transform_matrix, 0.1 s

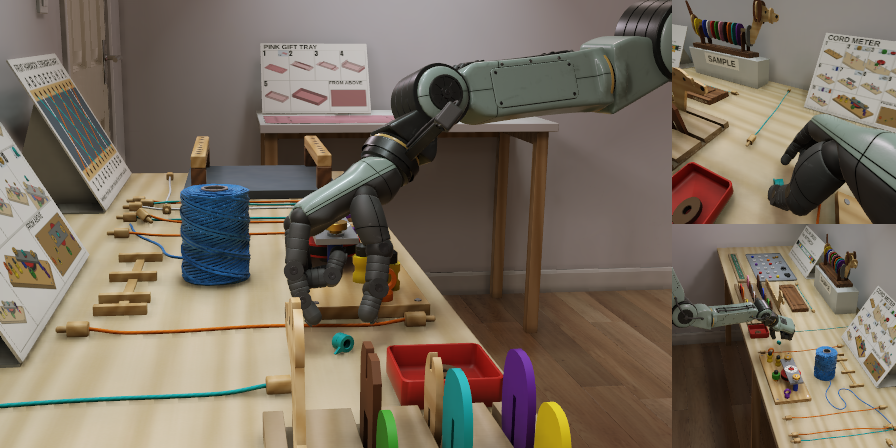R 575 368 45, -12 43 -89, 97 24 -1, 21, tips 19 28 149, 20 84 150, 8 52 89, -13 48 79. Camera 514 1228 318, 7 -97 -21, -100 -8 1
matrix: -0.211 0.970 -0.116 0.575 0.868 0.241 0.434 0.368 0.449 -0.009 -0.893 0.045; gripper: 0.021; thumb: 0.019 0.028 0.149; index: 0.020 0.084 0.150; middle: 0.008 0.052 0.089; ring: -0.013 0.048 0.079

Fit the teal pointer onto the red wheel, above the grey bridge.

matrix: -0.331 0.924 -0.192 0.576 0.814 0.382 0.437 0.367 0.477 -0.012 -0.879 0.043; thumb: 0.020 0.029 0.148; middle: 0.008 0.053 0.089
